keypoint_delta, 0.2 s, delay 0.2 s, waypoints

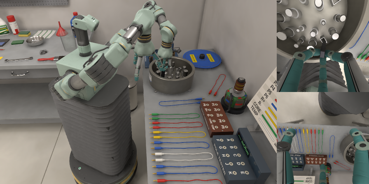R 15 544 853, 0 100 0, 45 0 89, 142, tips 0 -82 147, 71 41 147, -71 41 147. L 133 711 1118, -10 99 -3, 71 5 -70, 7, tips 0 12 144, 13 -6 145, -7 -4 144. Base. Camera 1707, -2 63 78, 100 2 0

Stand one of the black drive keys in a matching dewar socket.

R500500500500500500500500500 L502474502495500505505501495t501487492i484515488m503502499 B500500500
